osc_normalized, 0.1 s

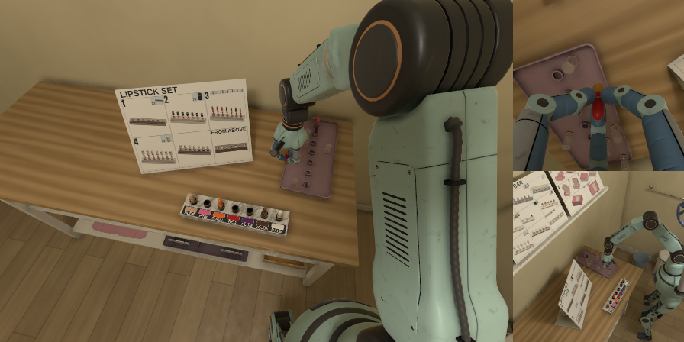R 503 86 133, 0 0 -100, 92 40 0, 8, tips 0 -12 145, 10 5 146, -11 6 146. Base. Head -3 56. Camera 41 207 746, 56 -3 -83, -5 -100 0

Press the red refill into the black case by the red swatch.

[-0.081, 0.090, 0.000, -0.007, 0.003, 0.049, 1.00, 0.000, 0.000, 0.000, 0.000, 0.000, 0.000, 0.000, 0.000, 0.000, 0.000, 0.000, 0.000, 0.000, 0.000]
